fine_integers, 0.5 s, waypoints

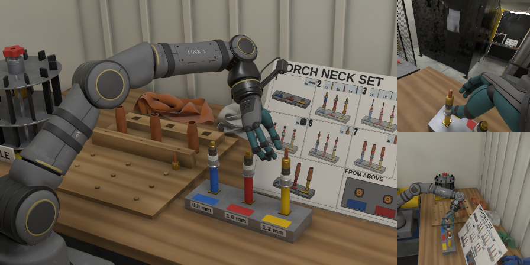R 447 -305 170, 6 -54 -84, -99 -11 0, 29, tips 12 18 105, 18 61 106, 4 59 105. Base. Camera -610 -789 792, 76 47 -45, 51 -86 -5
44723,-30518,17048,20024,-18029,5991,2927,1247,1819,10494,1775,6068,10560,364,5943,10509,0,0,0

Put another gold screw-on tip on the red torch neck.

41512,-17758,16651,25409,-12962,6217,2922,1280,1786,10493,1814,6102,10572,366,6019,10526,16,16,0
